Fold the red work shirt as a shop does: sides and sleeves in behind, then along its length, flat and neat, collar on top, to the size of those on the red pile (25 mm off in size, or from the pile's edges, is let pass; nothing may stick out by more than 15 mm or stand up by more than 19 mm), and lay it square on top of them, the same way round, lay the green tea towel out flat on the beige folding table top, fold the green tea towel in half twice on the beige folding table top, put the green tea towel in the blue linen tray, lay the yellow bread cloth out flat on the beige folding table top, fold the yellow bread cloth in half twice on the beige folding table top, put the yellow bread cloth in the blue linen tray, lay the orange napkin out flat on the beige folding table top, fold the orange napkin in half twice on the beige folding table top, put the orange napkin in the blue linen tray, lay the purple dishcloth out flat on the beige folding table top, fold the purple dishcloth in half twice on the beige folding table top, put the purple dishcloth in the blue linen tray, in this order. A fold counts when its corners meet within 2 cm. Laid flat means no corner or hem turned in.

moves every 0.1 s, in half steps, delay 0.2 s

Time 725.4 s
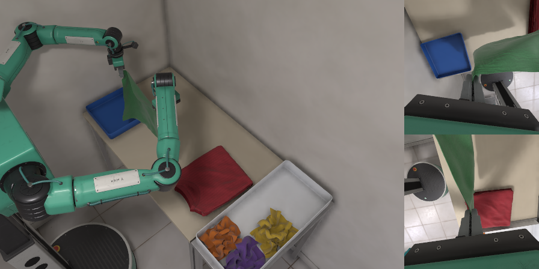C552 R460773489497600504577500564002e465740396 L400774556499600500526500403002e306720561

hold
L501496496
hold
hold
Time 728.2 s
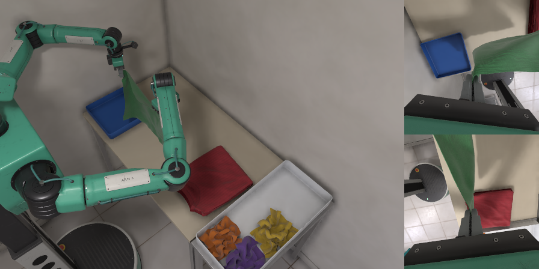C552 R459773489497600504577500564002e473741397 L399773556499600500527500404002e306720563

R468498488 L468498490 B515492501
R466498488 L466498490 B515492500
R466498488 L468498488 B515493500
R466498488 L466498488 B515493501
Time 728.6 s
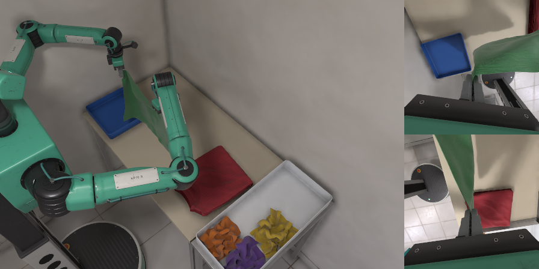C552 R459773490497600504576500564002e480742399 L400773556500600500526500403002e306720565

R466498488 L468498488 B514492501
R468498490 L468498490 B514492500
R470498488 L470496488 B514493500
R472498488 L472496490 B513494500
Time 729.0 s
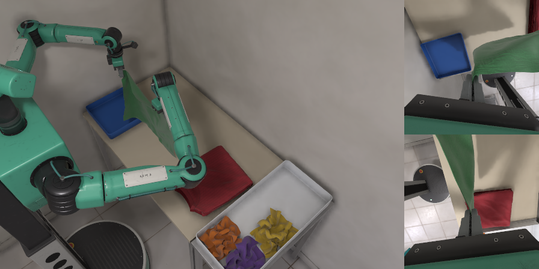C552 R459773490497600504576500565002e488743401 L399773556500600500526500403002e307721567

R475500491 L475498491 B512494500
R475498491 L475498491 B511494501
R479498491 L479498491 B510495501
R481498493 L483498492 B508496500
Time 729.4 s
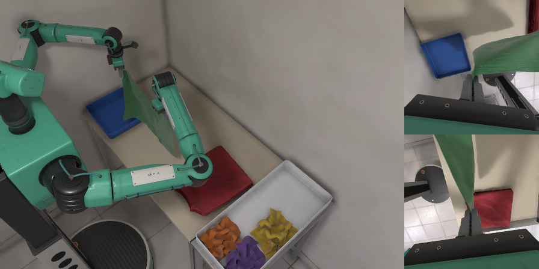C552 R459773490497600504576500565002e492743403 L400773556500600500526500403002e307721567

R483498492500500500500 L485498494 B507496500
R487498494 L489498493 B505497500
R491498495 L491496493 B504498500
R495498495
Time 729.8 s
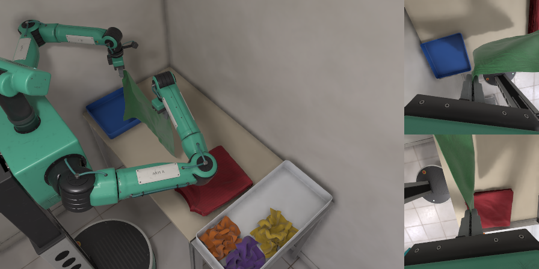C552 R459773490497600504576500565002e496744404 L400774556499600500526500404002e307721568

hold
hold
hold
hold
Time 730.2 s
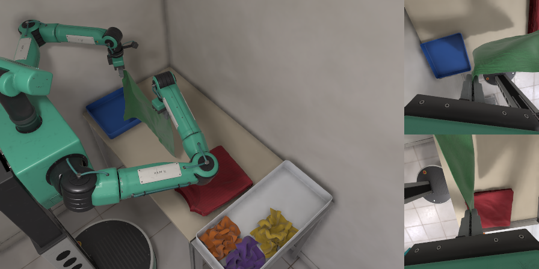C552 R459773489497600504576500564002e497744405 L400773556499600500526500403002e307722568

hold
hold
Le504476499
Le504454497
Le508444497
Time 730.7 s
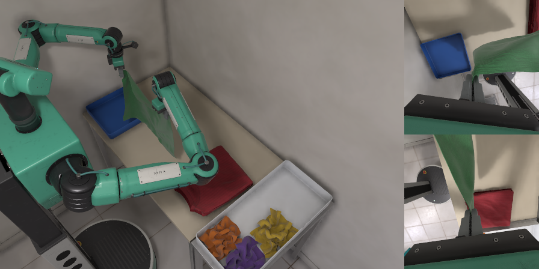C552 R459773490497600504576500564002e497744405 L400774556499600500526500403002e307720568

Le507446495
Le509444495
Le511448492
Le513442490
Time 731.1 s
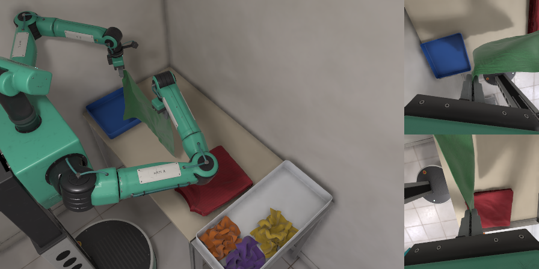C552 R459773489497600504576500564002e497744405 L400774556499600500526500403002e308708567

Le515442488
Le518438485
Le522436483
Le524436481
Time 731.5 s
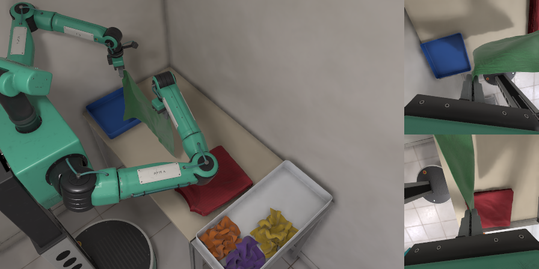C552 R459773490497600504576500564002e497744405 L400773556500600500526500403002e309699565

Le527434478
Le531434476
Le531442476
hold
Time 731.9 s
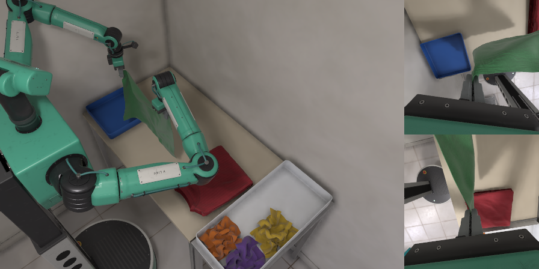C552 R459773489497600504576500564002e497744405 L400773556500600500526500404002e312686561

hold
hold
hold
hold
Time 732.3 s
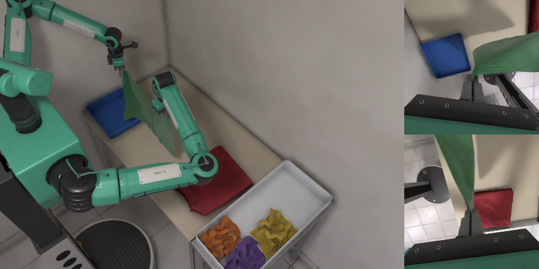C552 R459773489497600504576500564002e497744405 L400773556499600500526500403002e315678557

hold
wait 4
L497496496
R495494493e502490500 L495494493
R490488487e506478497 L490488489e490508503
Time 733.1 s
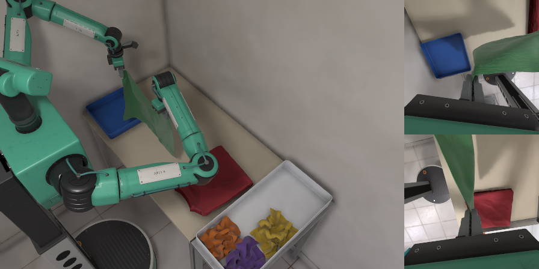C552 R459773489497600504576500564002e497744405 L400773556499600500526500403002e315678557

R479480479500500498500e507464495 L481480480e475520507
R470474472498500498500e509452495 L470472474e459530510
R463466465e509434493 L461466469e449536509
R458460461498500498500e509426491 L457462467e445544510
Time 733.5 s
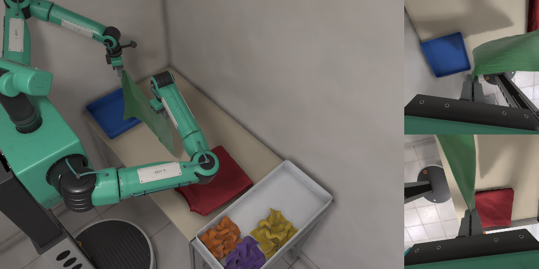C552 R457771488497600504577499564002e498740404 L398771555499600500526500403002e311680558

R456458460496500499500 L457460464e446548507
R458462461e500462500 L459460465e452548506
R463466463496498501500e500456498 L463464469e460542503
R469468466498498498500e499448496 L468468472e470532502
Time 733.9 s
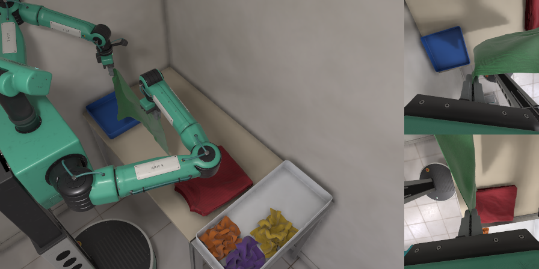C552 R449764480499600502577499564002e499727403 L389764549500600500526500404002e299689559

R476476475 L475478479498500500500
R480484489498500500500 L481486491e490516501
hold
R490496503 L488500504
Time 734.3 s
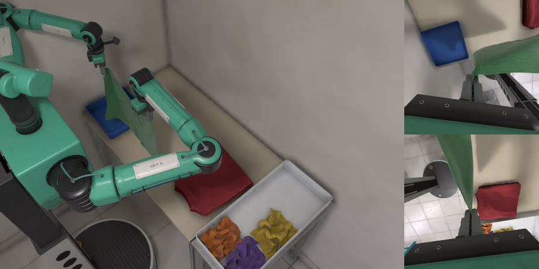C552 R443758473500600501576499565002e499718402 L384757542499600501526501403002e291696559

hold
hold
hold
hold
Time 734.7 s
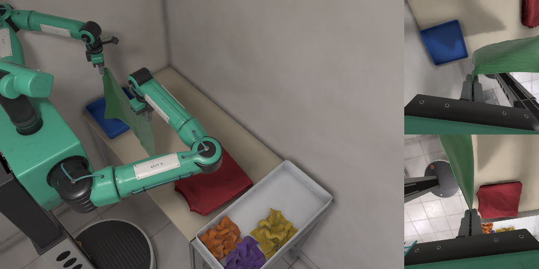C552 R443757473499600500576501565002e499717402 L383757542499600500526500403002e290698559

R489498506
R487498508
R485498510
R485498508
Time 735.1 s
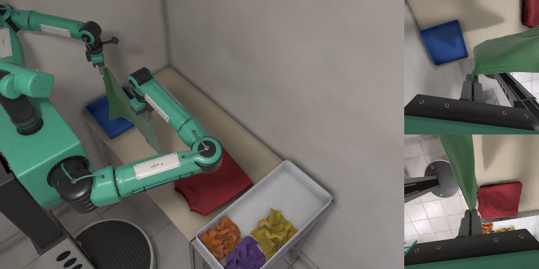C552 R443757473499600500576500565002e499717403 L383757542499600500526500403002e290698559

hold
hold
hold
R491500505 L491504505
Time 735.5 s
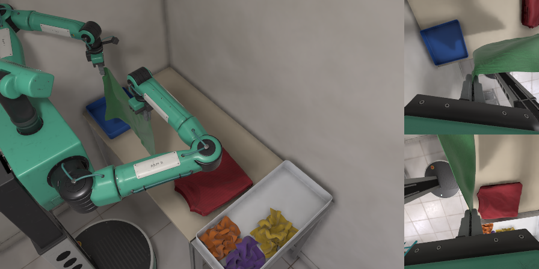C552 R442757473499600500576500565002e499717404 L383757542499600500526500403002e290698559

R491510505e502508498 L491514505e506512503
R491526505e502524498 L491528505e506528503
R493540505e501540496 L491544505e506538501
R493498507 L493500507
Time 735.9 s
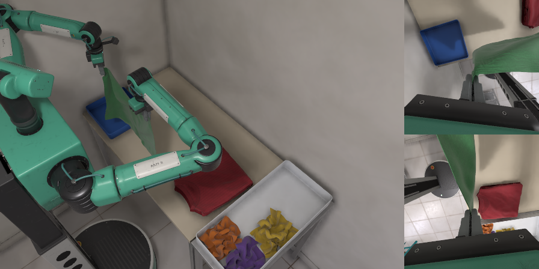C552 R441758474499600500576500565002e499718404 L383758542499600500526500403002e290699560

hold
hold
hold
hold
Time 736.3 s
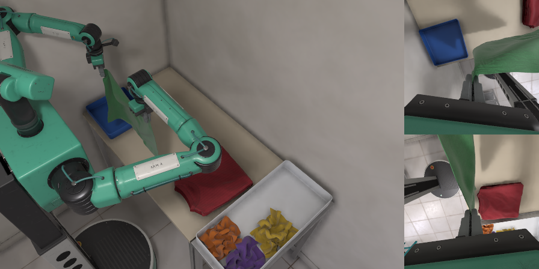C552 R441760473499600500576500565002e499719404 L383759542499600500526500404002e290701560

hold
hold
hold
hold
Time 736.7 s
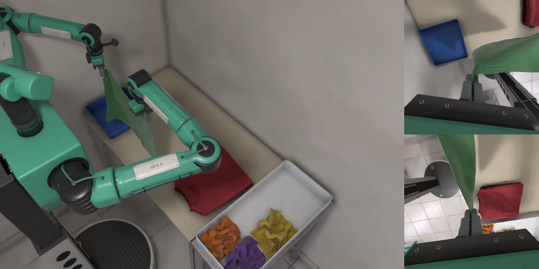C552 R441760473499600500576500565002e499719404 L383759542499600500526500404002e290701560

hold
hold
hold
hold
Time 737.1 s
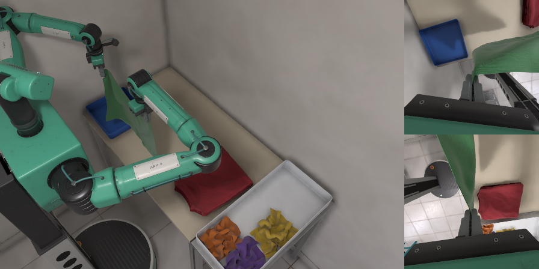C552 R441760473499600500576500565002e499719404 L383759542499600500526500404002e290701560

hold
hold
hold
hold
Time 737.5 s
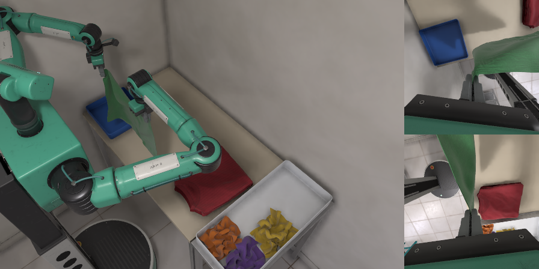C552 R441760473499600500576500565002e499719404 L383759542499600500526500404002e290701560

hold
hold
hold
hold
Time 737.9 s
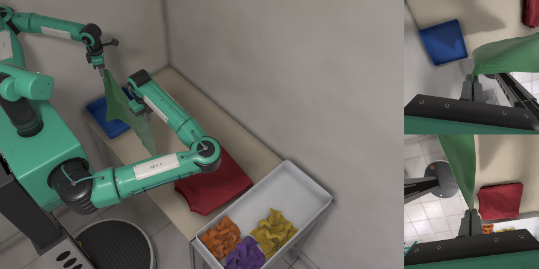C552 R441760473499600500576500565002e499719404 L383759542499600500526500404002e290701560

R491498507 L491502507
R487498510 L489502510 B501497500
R484498512 L484502512 B501494500
R482500515 L480502515 B502492501
R478498515 L476500515 B503490501
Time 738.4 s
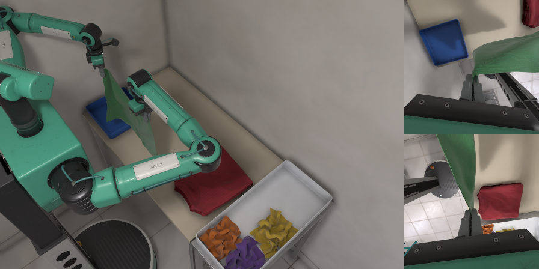C552 R441760474499600500576500565002e499719404 L383759542500600500526500403002e290701559

R474496516 L474498516 B503488500
R472496514 L474498514 B503486500
R473498512 L475496511 B504485500
R477498509 L477494511 B504484500
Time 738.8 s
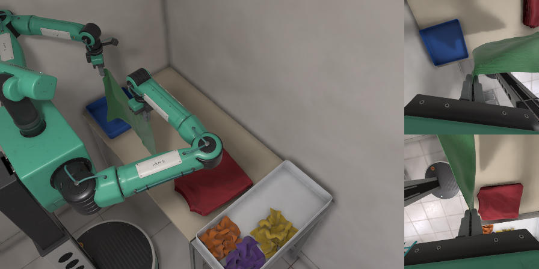C552 R440760475499600500576501565002e501719406 L382760543500600499526499404002e289704556

R481498511 L479496511 B504484500
R478498513 L477498511 B504485500
R476498513 L476498513 B504487501
R477498511 L478498513 B503489501
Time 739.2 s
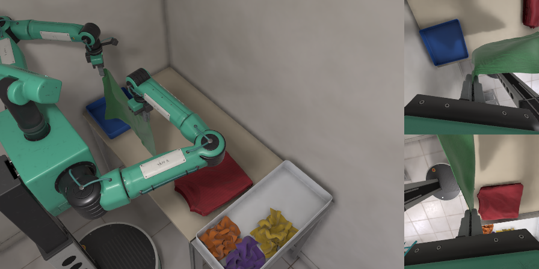C552 R440760475499600500576501565002e504718408 L382759543500600500526500404002e289708551

R481498509 L481498511 B502490500
R486498504 L486498504 B502492500
R494498499 L494496499 B501495500
R498498498
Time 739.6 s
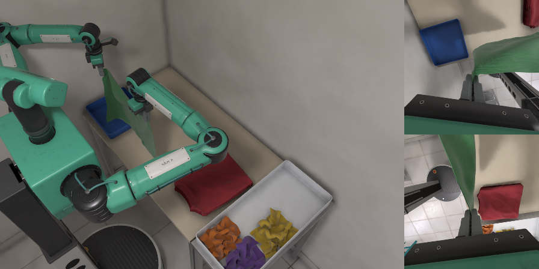C552 R440760475500600500576500565002e506718410 L382760543500600499526500404002e289712546

hold
hold
hold
L499498496
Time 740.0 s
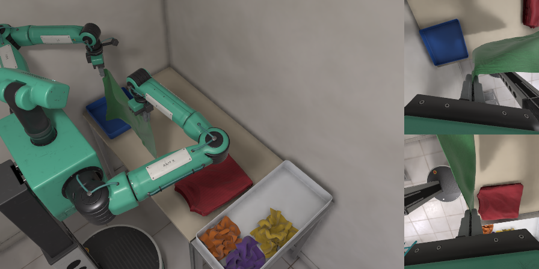C552 R440760475499600500576500565002e506718410 L382759543500600500526500404002e289712545

hold
hold
hold
hold
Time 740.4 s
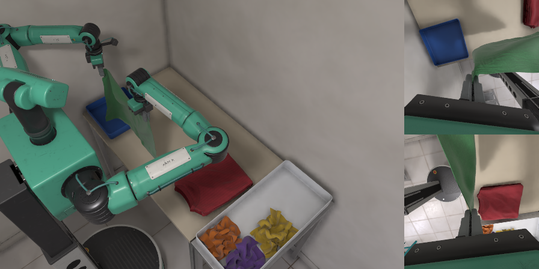C552 R440760475499600500576500565002e506718410 L382760543500600500527500404002e289712545

hold
R499504496 L499504496
R499516496e500520500 L499516496e504516501
R501532496e500536500 L499530496e504532501
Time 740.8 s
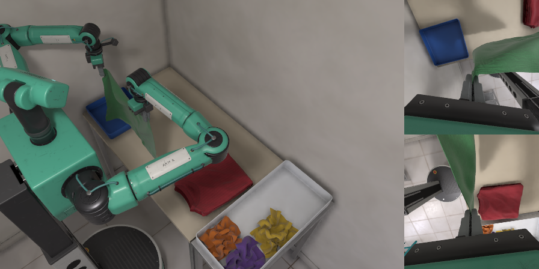C552 R440760475499600500576500565002e506718410 L382760543500600500527500404002e289712545

R501544496e500546500 L499542496e504542501
R500548498e500548500 L502548498e504542501
R499552496e500552502 L499552496e502546502
R499544496e500546502 L499542496e502542502
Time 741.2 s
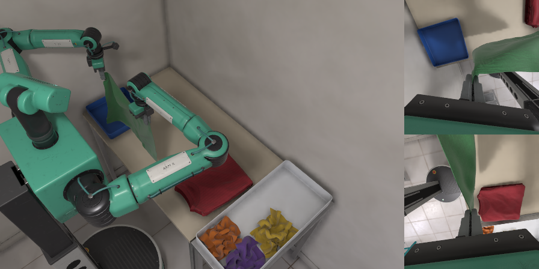C552 R440766475499600500576500565002e506724410 L382766543500600500527500404002e289718545

R499538496e500540500 L499536496e502538502
R499536494e500540500 L499534496e504538501
R499540496e500544500 L499538496e502540502
R499538496e500542502 L499536496e504538501
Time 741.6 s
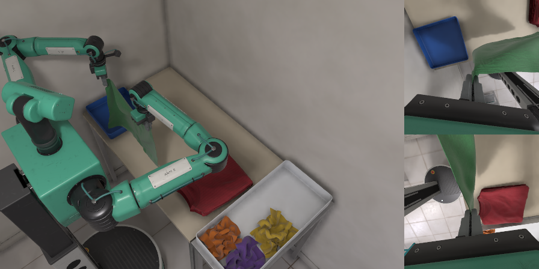C552 R440776475499600500576500565002e506733410 L382776543500600500527500404002e289727545

R499534496e498538502 L499534496e504534501
R499534496e500538500 L499534496e502534502
R499534496e500538500 L499532496e504534501
R499526496e498534502 L499526496e504534501
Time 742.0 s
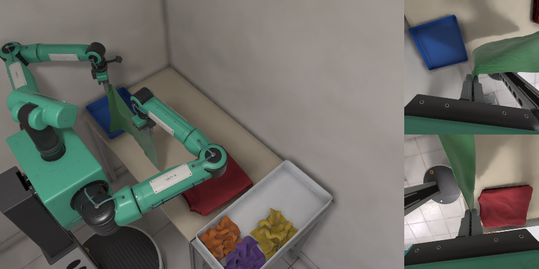C552 R440785475499600500576500565002e506743410 L382785543500600500527500404002e289738545

R499512496e498522502 L500512498e504522501
hold
hold
hold
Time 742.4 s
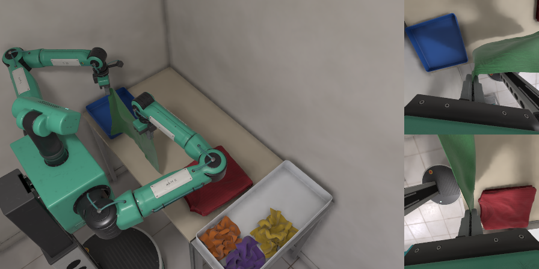C552 R440790475499600500576500565002e506748410 L382790543500600500527500404002e289743545

hold
R500500498
hold
hold
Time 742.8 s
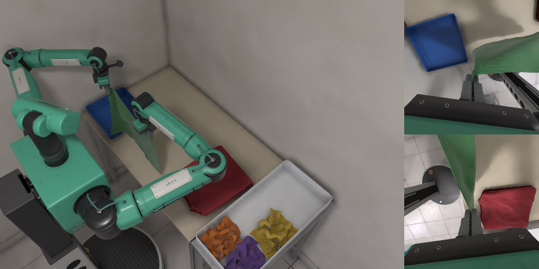C552 R440790475499600500576500565002e506748410 L382790543500600500526500404002e289742545

hold
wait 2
L499498496
R501502496 L499502496
R501506496 L499508496
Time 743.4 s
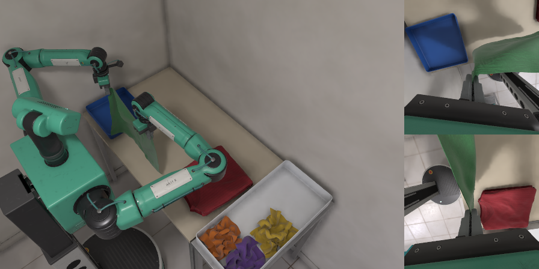C552 R440790475499600500576500565002e506748410 L382790543500600500527500404002e289742545

R501518496 L502518498
R503530495 L504530499
R510540497 L506540503
R514544500 L511546507
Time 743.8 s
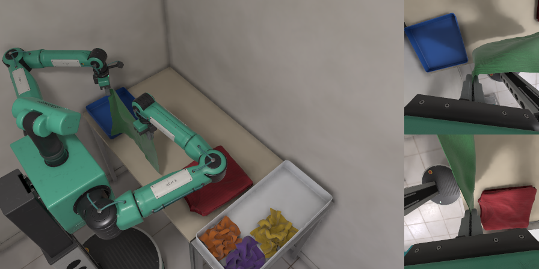C552 R440792475499600500576500565002e506749410 L382792543500600500527500404002e289743545

R519546507502502498500 L516546512502500498500
R526544513 L523544519503498495500
R531540518503500495500 L527540523503496495500
R533540522 L532538524503494495500
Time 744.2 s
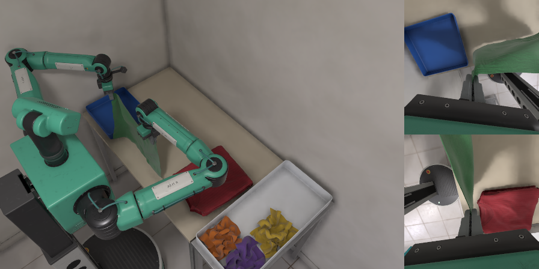C552 R444803476500600500577500564002e508756408 L385803546500600500527500404002e292744547

R534538526504498497500 L534536526503494495500
R536536527503500495500 L534536528503494495500
R536536525503500495500 L534536528501496496500
R534536526504500497500 L532534526503496495500
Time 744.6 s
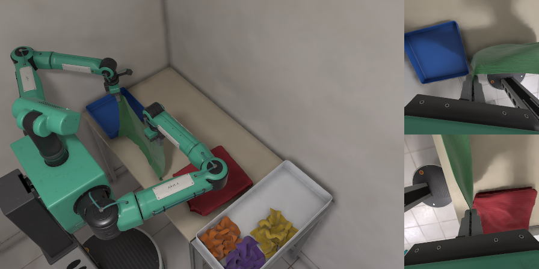C552 R451811481502600502576497565002e508760408 L392811552503600502531501405002e298743550

R534536528504500497500 L532534526503494495500
R534536528505500495500 L534536526503494495500e536514515
R534536526 L534536528503496495500
R536538525503500495500 L534536528503494495500
